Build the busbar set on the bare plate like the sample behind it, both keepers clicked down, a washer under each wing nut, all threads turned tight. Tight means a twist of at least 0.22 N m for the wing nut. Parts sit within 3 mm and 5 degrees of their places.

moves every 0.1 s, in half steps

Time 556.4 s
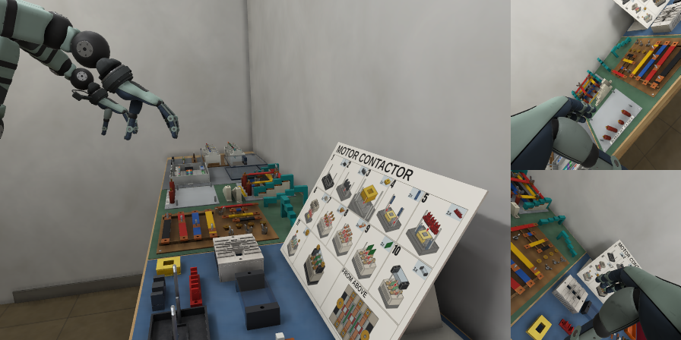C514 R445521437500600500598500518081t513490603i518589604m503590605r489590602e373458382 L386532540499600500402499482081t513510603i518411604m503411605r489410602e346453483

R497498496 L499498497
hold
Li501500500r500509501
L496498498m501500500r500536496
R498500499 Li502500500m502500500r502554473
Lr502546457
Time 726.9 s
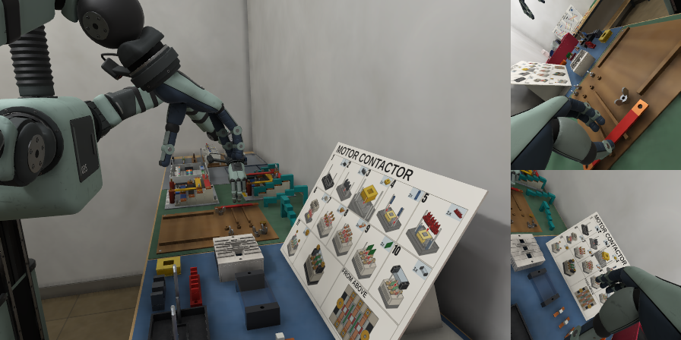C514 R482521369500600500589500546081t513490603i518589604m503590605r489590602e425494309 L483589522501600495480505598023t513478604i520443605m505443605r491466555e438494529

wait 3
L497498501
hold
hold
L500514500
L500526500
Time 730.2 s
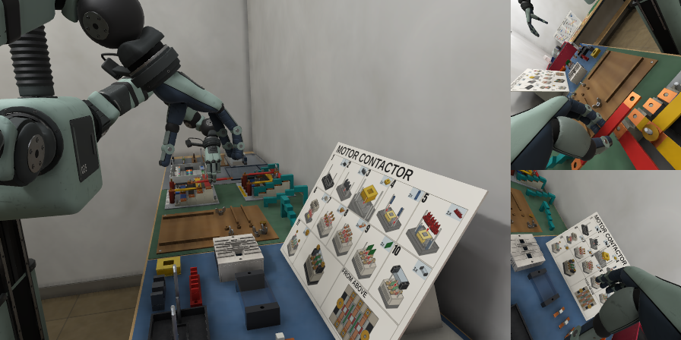C514 R482521369500600500589500546081t513490603i518589604m503590605r489590602e425494309 L459577546502600495479505598012t513472604i520448605m506449605r491465549e422487538

L419482577
L421482573
L425484570
L432490563
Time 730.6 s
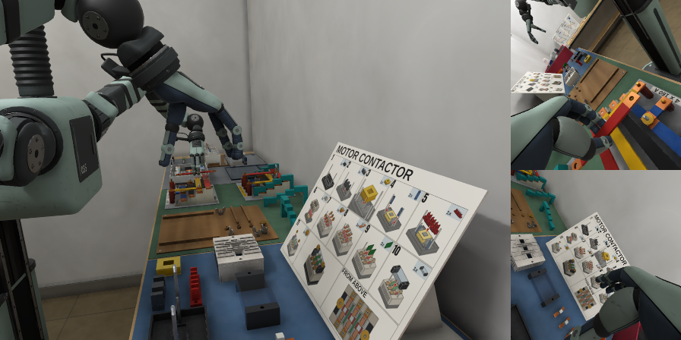C514 R482521369500600500589500546081t513490603i518589604m503590605r489590602e425494309 L443574562502600495479505598012t513472604i520448605m505449605r491464547e410489545

L442498552
L460508534
L475514519
L489510508
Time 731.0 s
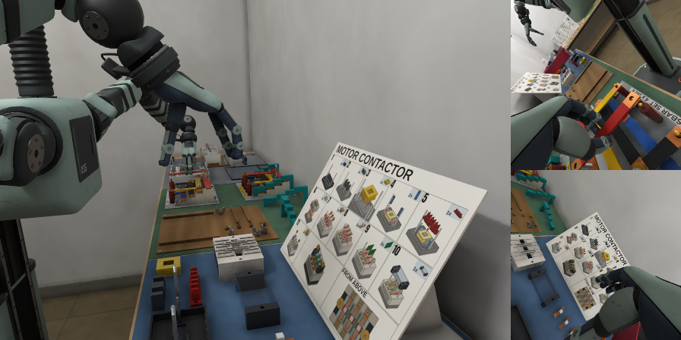C514 R482521369500600500589500546081t513490603i518589604m503590605r489590602e425494309 L436576569502600495479505598012t513472604i520448605m505449605r491464547e402495550

hold
hold
L499498497
hold
L500504496502504501500
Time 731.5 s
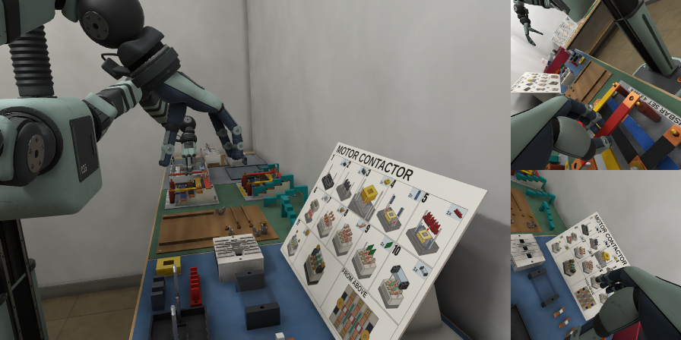C514 R482521369500600500589500546081t513490603i518589604m503590605r489590602e425494309 L436576569501600495479505598012t513472604i520448605m505449605r491464547e402495550

L500508496504508502500
L500506496
hold
hold
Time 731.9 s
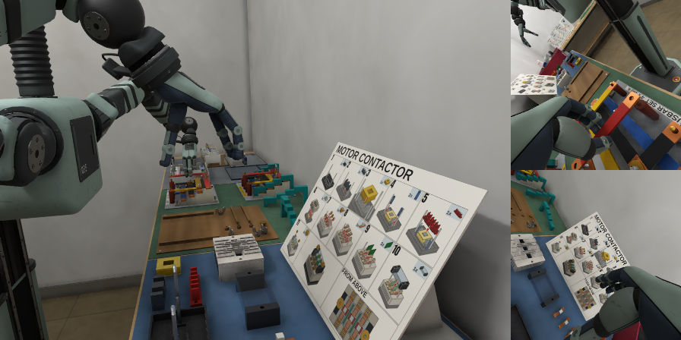C514 R482521369500600500589500546081t513490603i518589604m503590605r489590602e425494309 L436578569500600497483503598012t513472604i520448605m505449605r491464547e404495549

hold
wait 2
L499496497
hold
hold
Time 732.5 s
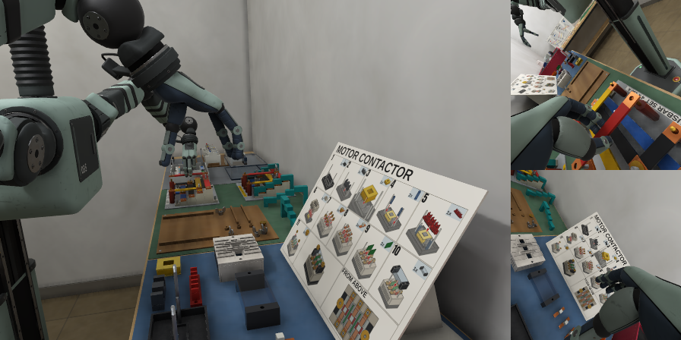C514 R482521369500600500589500546081t513490603i518589604m503590605r489590602e425494309 L436577569501600497483503598012t513472604i520448605m505449605r491464547e404495549

L499498497
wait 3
L496498498498500499500
L496502498
L498506499
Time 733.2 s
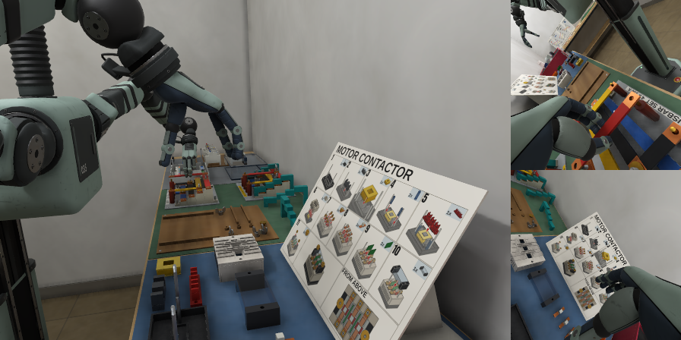C514 R482521369500600500589500546081t513490603i518589604m503590605r489590602e425494309 L436578569501600496483504598012t513472604i520448605m505449605r491464547e404496550

L498506499
L498506499
hold
hold
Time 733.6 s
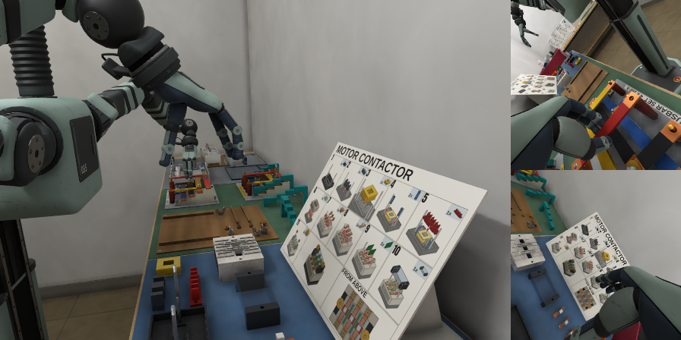C514 R482521369500600500589500546081t513490603i518589604m503590605r489590602e425494309 L436579569501600496483504598012t513472604i520448605m505449605r491464547e404497550

hold
L497500496
L499504497t500487496
L499508497
L498508499
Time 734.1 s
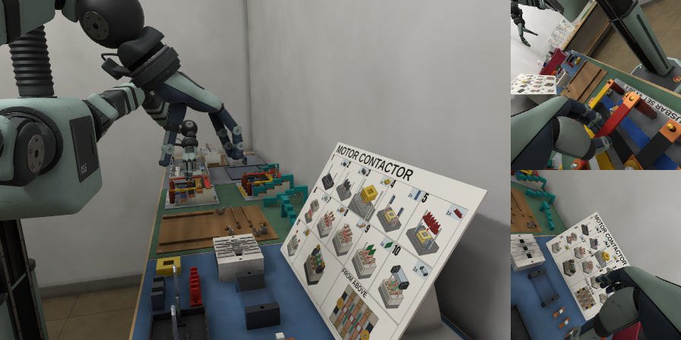C514 R482521369500600500589500546081t513490603i518589604m503590605r489590602e425494309 L436581569501600496483504598012t512472604i520448605m505449605r491464547e405498550

L498506499
L499506497
L499508497
L499508497
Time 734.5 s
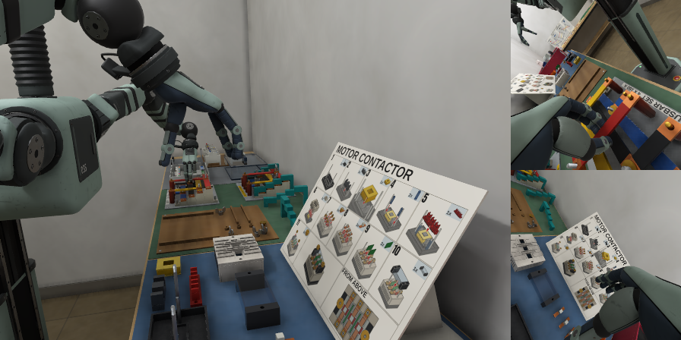C514 R482521369500600500589500546081t513490603i518589604m503590605r489590602e425494309 L436583569501600496483504598012t512472604i520448605m505449605r491464547e405499550

L498504499
L498498499
hold
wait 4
Lt500488496m500506498
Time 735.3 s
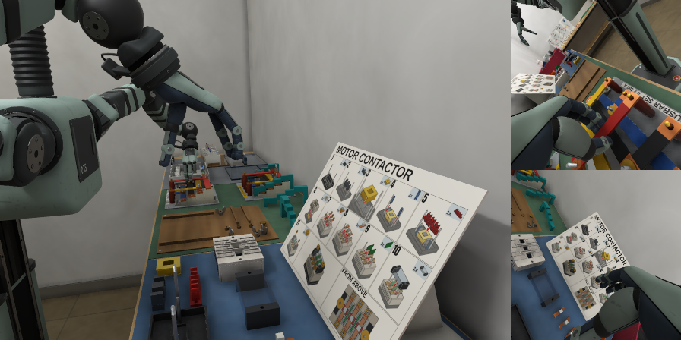C514 R482521369500600500589500546081t513490603i518589604m503590605r489590602e425494309 L436583569501600496483504598012t512473604i520448605m505449605r491464547e405499550

Lt500494498i500503499m500503499
Lt500501500i500499500m500501500
Lm500499500
Li500499500
Lt500501500i500499500m500499500
Li500498500m500498500
Lt500502500m500498500
hold
Lr500501502
Lm500499500r500501504
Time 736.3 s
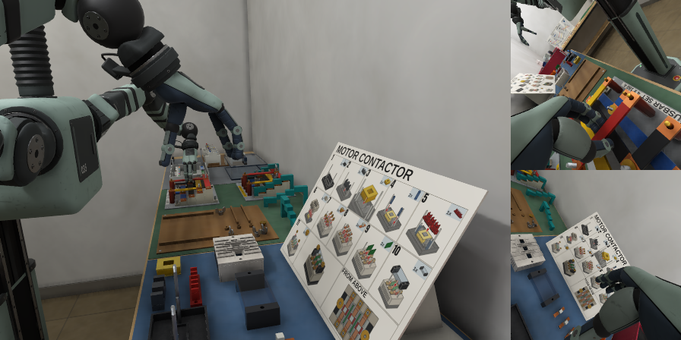C514 R482521369500600500589500546081t513490603i518589604m503590605r489590602e425494309 L436583569501600496483504598019t512476604i520445605m505445605r491464548e405499550

L497484496499498502500i500499500r500501504
L500462496499494502500r500501505
L516454476500484500500r500501504
L537458449501472498500r500501504
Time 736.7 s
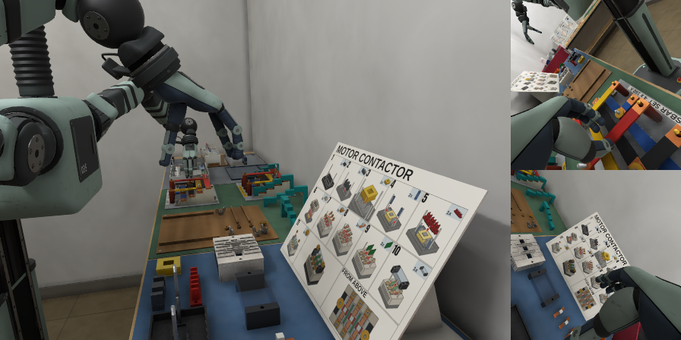C514 R482521369500600500589500546081t513490603i518589604m503590605r489590602e425494309 L437577567500600495477505597019t512476604i520444605m505445605r491466553e405494549

L557472427501462498500
L565490418500456500500
L566502416498456499500
L565506418498456499500
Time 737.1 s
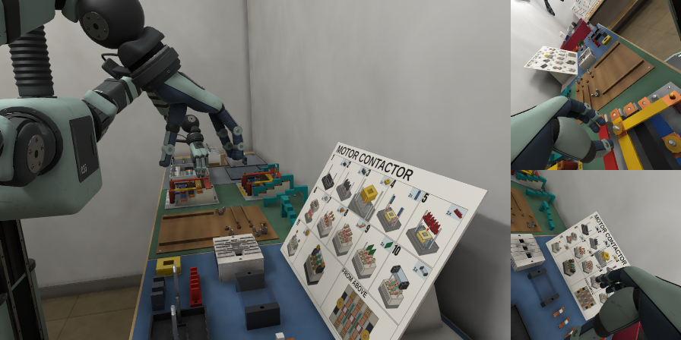C514 R482522369500600500589500546081t513490603i518589604m503590605r489590602e425494309 L450574551501600496449504586019t512476604i520444605m505445605r491466555e414481539

L565508418500456500500
L565508418501456498500
L568508417501456498500
L568508417501456498500
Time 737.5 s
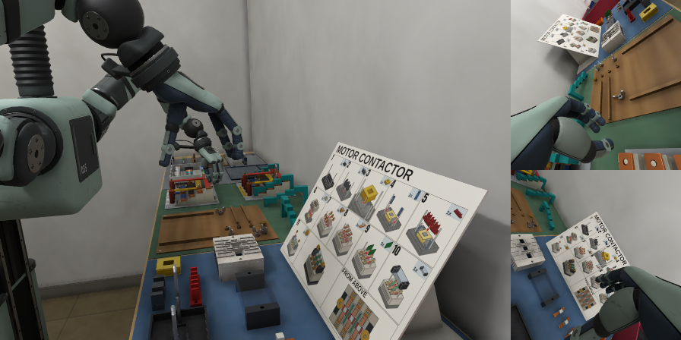C514 R482521369500600500589500546081t513490603i518589604m503590605r489590602e425494309 L464576534502600497425503566019t512476604i520444605m505445605r491466556e422474528

L568510417499456497500
L565508418499456497500
L565508418500456500500
L566508416500456500500
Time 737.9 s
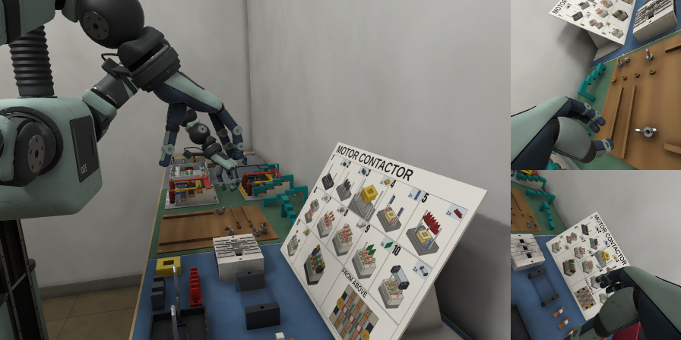C514 R482521369500600500589500546081t513490603i518589604m503590605r489590602e425494309 L478579516503600499408503538019t512476604i520444605m505445605r491466556e430470516

L566508416501458498500
L566508416499456497500
L564510417498456499500
L562512421498458499500
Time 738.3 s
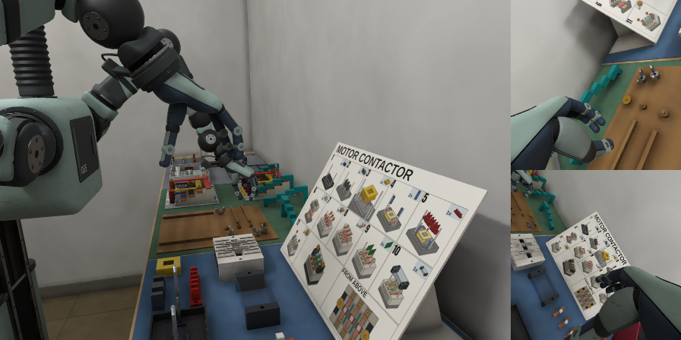C514 R482522369500600500589500546081t513490603i518589604m503590605r489590602e425494309 L492581499503600500400503507019t512476604i520444605m505445605r491466556e441470496

L556520429500462500500
L544526445500466500500
L529532463500474500500
L514532480499484497500e522532482
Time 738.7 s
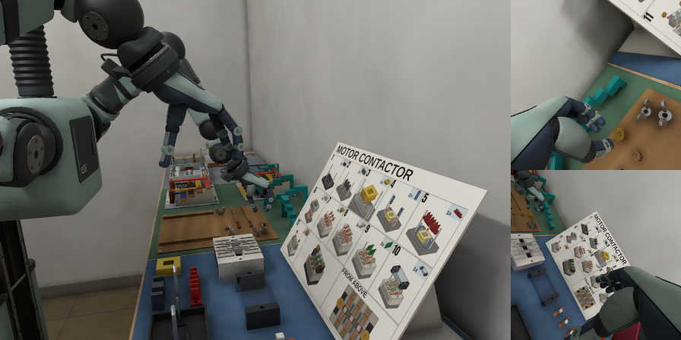C514 R482522368500600500589500546081t513490603i518589604m503590605r489590602e425494309 L502587486503600502401503484019t512476604i520444605m505445605r491466556e447476478

L504522495499492497500e515522505
L499510502500496500500e508510506
hold
hold
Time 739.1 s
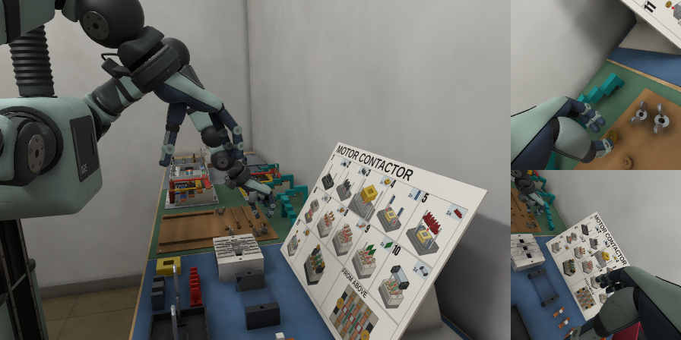C514 R482521369500600500589500546081t513490603i518589604m503590605r489590602e425494309 L503590485503600502402504480019t512476604i520444605m505445605r491466556e449478478

hold
hold
L498498504
L499498506
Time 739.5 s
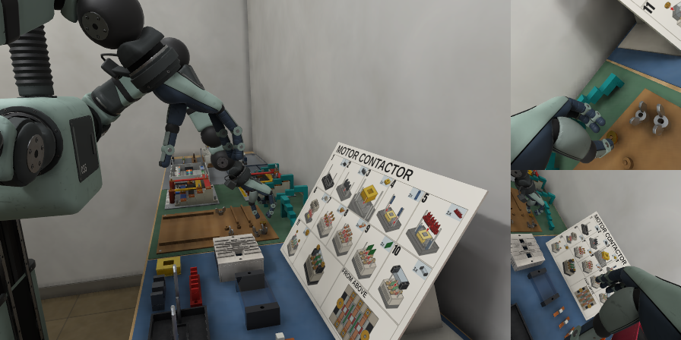C514 R482522369500600500589500546081t513490603i518589604m503590605r489590602e425494309 L503590485503600502402504480019t512476604i520444605m505445605r491466556e449478478

hold
L498500504
hold
hold
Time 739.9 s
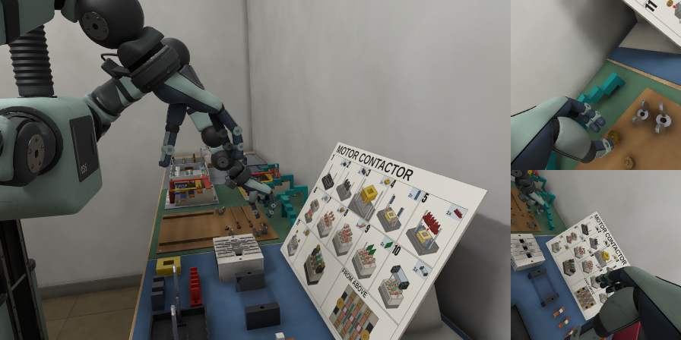C514 R482522369500600500589500546081t513490603i518589604m503590605r489590602e425494309 L503590486503600502402504480019t512476604i520444605m505445605r491466556e449478479

L496512500t500503500i500498500m500498500
L496524500t500504500i500497500m500497500
L496526500m500497500
L497520501
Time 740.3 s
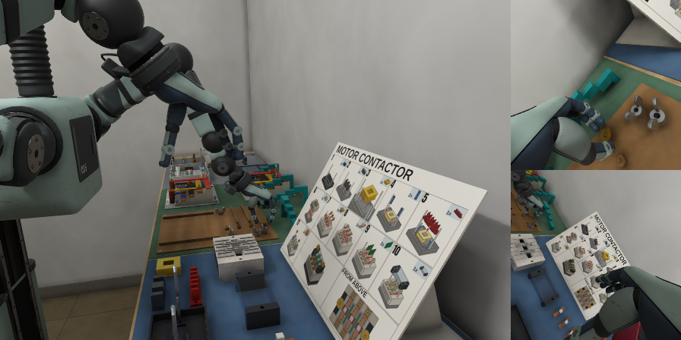C514 R482522369500600500589500546081t513490603i518589604m503590605r489590602e425494309 L503594485503600502402503480026t512480604i520442605m505442605r491466556e451481479

L497512501
hold
hold
hold
Lt500496500i500503500m500503500
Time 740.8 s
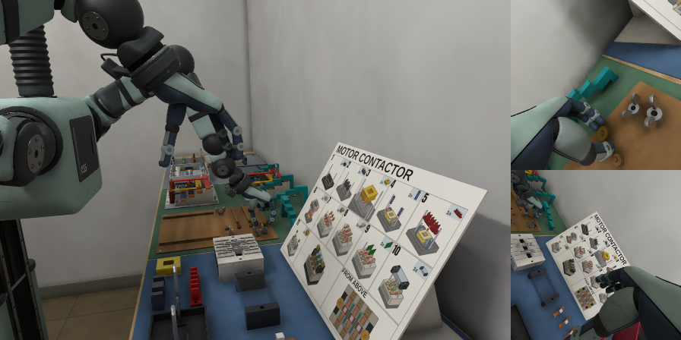C514 R482521369500600500589500546081t513490603i518589604m503590605r489590602e425494309 L503595485503600502402504480026t512480604i520441605m505442605r491466556e452483479

Lt500495500i500505500m500505500
Lt500495500
Lt500496500i500505500m500505500
Lt500496500i500505500m500505500
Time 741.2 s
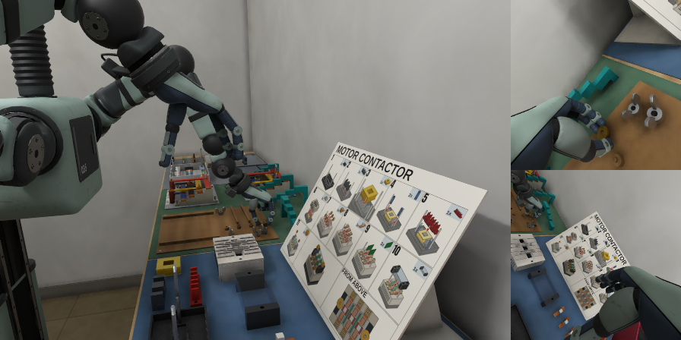C514 R482522369500600500589500546081t513490603i518589604m503590605r489590602e425494309 L503595485503600502402504480016t512475605i520447605m505447605r491466556e452483479

Lt500498500i500505500m500505500
Lt500497499i500501499m500501499
Lt501491497i499503498m500502498r500500498
Lt502484495i499505498m500504497
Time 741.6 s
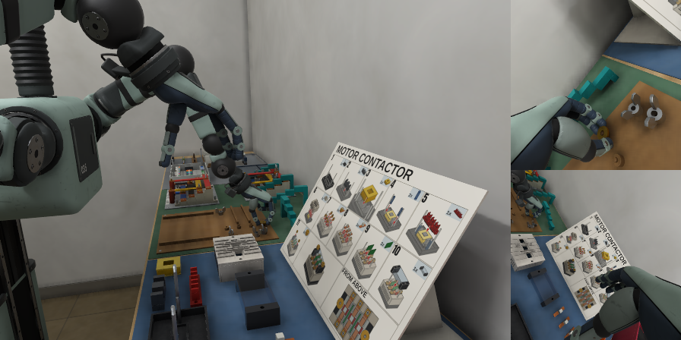C514 R482522369500600500589500546081t513490603i518589604m503590605r489590602e425494309 L503595485503600502402504480014t513474604i520448605m505448605r491466555e452483479

Lt502484495i499507498m500506497r500500497
Lt501491498i499506499m500504499
Li499506498r500500498
Lr500500498
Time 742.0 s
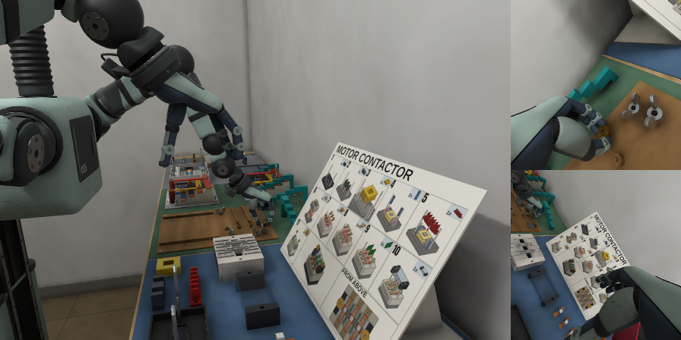C514 R482521369500600500589500546081t513490603i518589604m503590605r489590602e425494309 L503595485503600502402504480013t512474604i520448605m505449605r491466552e452483479

Lt501491497r500500498
hold
L496486505499498502500t501490497r500499498
L494464508499494502500
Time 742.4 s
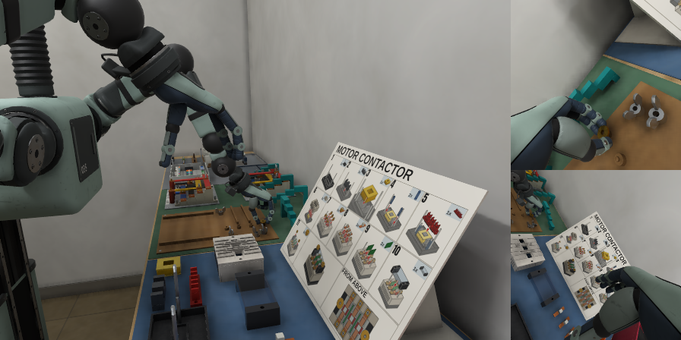C514 R482522369500600500589500546081t513490603i518589604m503590605r489590602e425494309 L503593486502600502402503479013t512473604i520448605m505449605r491466550e451482479

L483450527500486500500
L464450554500478500500r500499498
L450458578500472500500
L444470591500470500500
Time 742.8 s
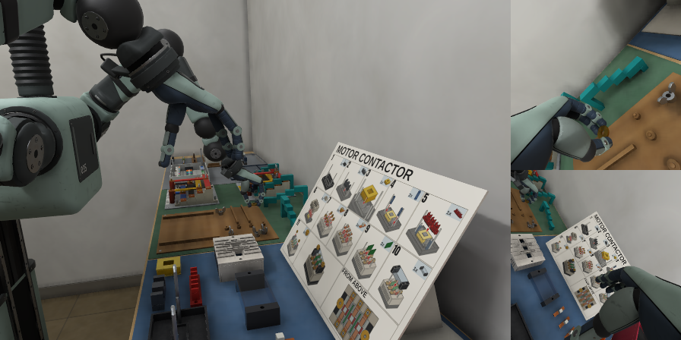C514 R482521369500600500589500546081t513490603i518589604m503590605r489590602e425494309 L495584498502600502407503463013t512473604i520448605m505449605r491465548e445473482

L444480595500470500500
L444484595500468500500
L442484594500468500500
L440486593500468500500
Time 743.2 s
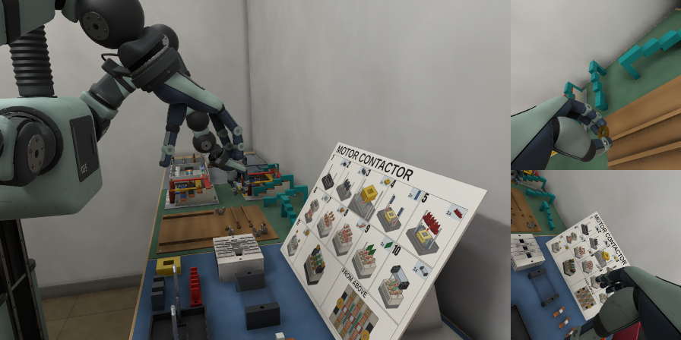C514 R482522369500600500589500546081t513490603i518589604m503590605r489590602e425494309 L483580518502600503418503442013t512473604i520448605m505449605r491465548e440468491

L440484593500470500500
L441484596500470500500
L441484596500468500500
L442486594500468500500
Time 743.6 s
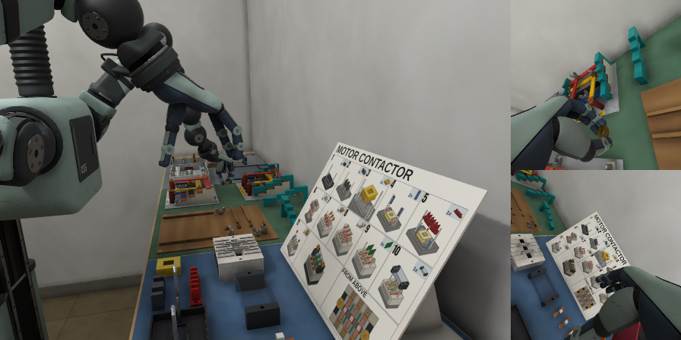C514 R482521369500600500589500546081t513490603i518589604m503590605r489590602e425494309 L471577538501600503434503425013t512473604i520448605m505449605r491465548e434465501

L442484594500470500500
L443484592502470501500
L441484592502470501500
L444484591500470500500
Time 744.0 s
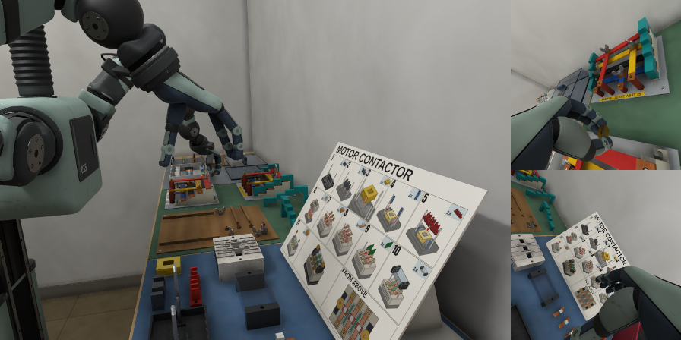C514 R482521369500600500589500546081t513490603i518589604m503590605r489590602e425494309 L459574557500600503452503412013t512473604i520448605m505449605r491465548e427464510

L447488583500472500500
L455496572500476500500
L465506554502482501500
L477516535502488501500
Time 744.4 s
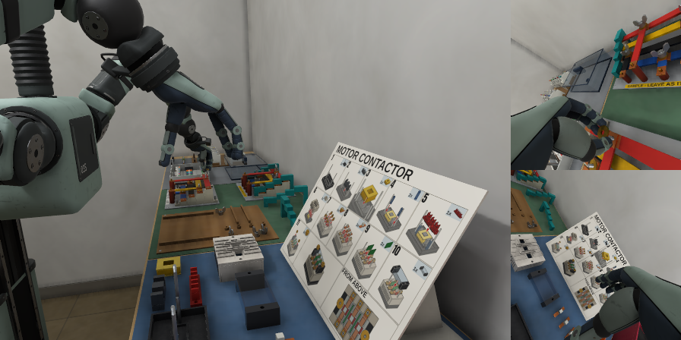C514 R482521369500600500589500546081t513490603i518589604m503590605r489590602e425494309 L451574571500600503467503406013t512473604i520448605m505449605r491465548e423465517

L487516518
hold
hold
hold
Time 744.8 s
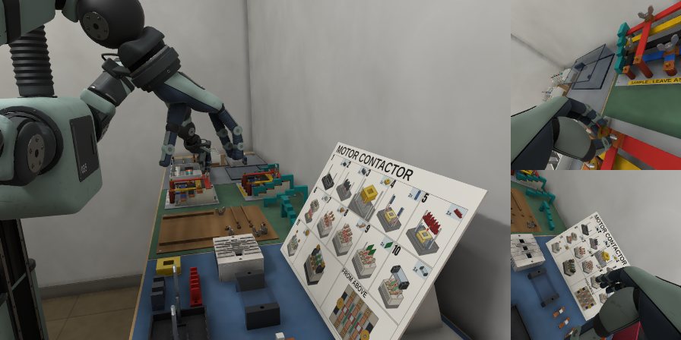C514 R482521369500600500589500546081t513490603i518589604m503590605r489590602e425494309 L450576572500600504468503405013t512473604i520448605m505449605r491465548e424467519

hold
hold
L499500497
hold
Lt502490497r500499499
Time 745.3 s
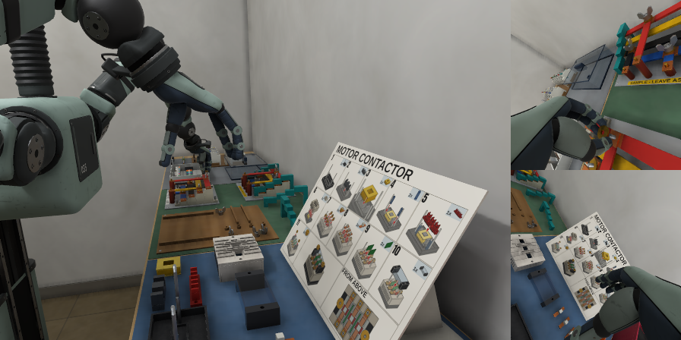C514 R482521369500600500589500546081t513490603i518589604m503590605r489590602e425494309 L450576572500600504468503405013t512473604i520448605m505449605r491465548e424467519

hold
hold
L496506498499500497500
L495510497500500496500
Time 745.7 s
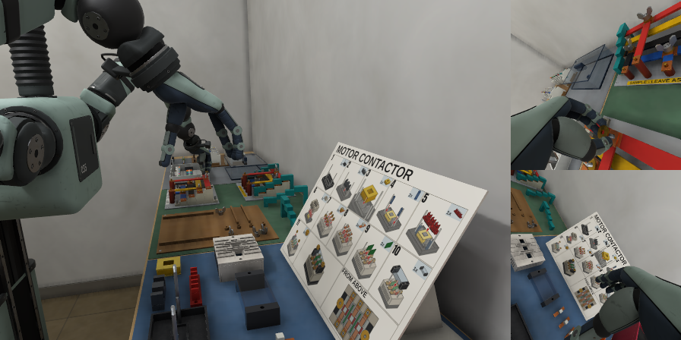C514 R482521369500600500589500546081t513490603i518589604m503590605r489590602e425494309 L450577572501600503468503405012t513473604i520448605m505449605r491464547e424467519

L496508498500500496500
hold
L498500499
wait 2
L498500499
L498502499
